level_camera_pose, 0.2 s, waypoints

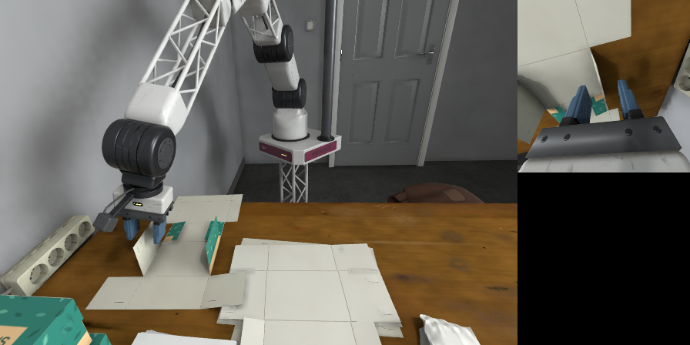R -258 332 448, -21 98 1, -98 -21 6, 44. Camera 403, -3 43 90, 100 7 0
R436583362479598501402479506044

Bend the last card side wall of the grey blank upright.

R436573362480598502402480506044
